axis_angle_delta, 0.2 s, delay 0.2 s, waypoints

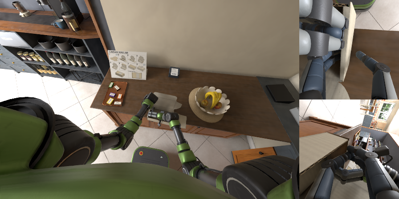R 445 76 77, 16 92 -36, -23 39 89, 0, tips 0 4 142, 12 3 147, -12 3 145. L 499 89 33, -1 -21 -98, 5 98 -21, 33, tips 0 26 145, 12 -25 146, -12 -25 146. Base. Camera 100 12 924, 50 9 -86, 18 -98 0

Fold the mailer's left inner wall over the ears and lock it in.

right position: -0.5 -5.1 3.6; rotation: -0.88 0.40 -0.26 5.9; thumb: 0.0 -0.7 0.3; index: 0.0 0.0 -0.1; middle: 0.0 0.2 0.1
left position: 0.0 0.0 1.5; gripper: 3.4; thumb: 0.0 0.0 0.0; index: 0.0 -0.1 0.0; middle: 0.0 0.0 -0.1
base: 0.0 0.0 0.0
